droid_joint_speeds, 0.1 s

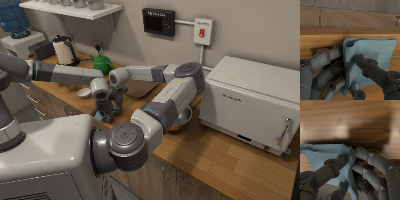R joints 106 50 -112 96 -77 57 -4, 567 -159 24, 12 30 -95, -70 -65 -29, 7, tips 0 -13 146, 12 14 146, -12 9 148. L joints 120 -9 -124 76 -77 65 126, 524 -114 26, 30 12 -95, 65 70 30, 15, tips 0 16 147, 12 -18 148, -12 -14 149. Torso joints 233. Camera -274 -305 727, 78 -6 -62, -14 -99 -8

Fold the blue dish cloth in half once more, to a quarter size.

[0.02, 0.08, 0.00, 0.07, -0.01, 0.02, -0.01, 0.60, 0.000, -0.021, -0.002, 0.000, 0.016, -0.001, 0.000, 0.033, -0.002, 0.02, -0.04, 0.03, 0.00, 0.02, 0.03, 0.03, 0.35, 0.000, 0.054, -0.007, 0.000, -0.063, -0.011, 0.000, -0.028, -0.007, 0.000]
